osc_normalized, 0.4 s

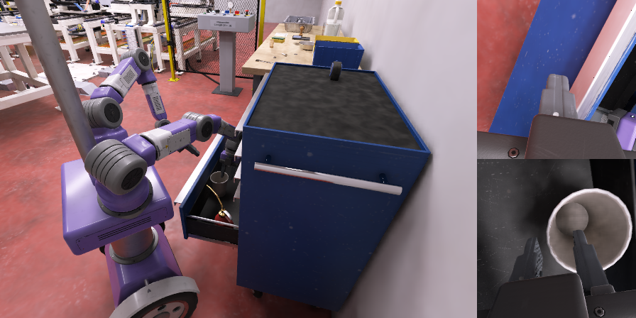R 489 74 124, -26 -8 -96, -67 73 12, 36. L 409 256 178, 61 -28 -74, 67 -32 67, 0. Camera 32 -766 925, 43 69 -59, 86 -51 2

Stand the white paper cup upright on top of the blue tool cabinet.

[-0.022, -0.018, -0.152, 0.000, 0.000, 0.000, 0.24, 0.000, 0.000, 0.000, 0.000, 0.000, 0.000, 1.00]
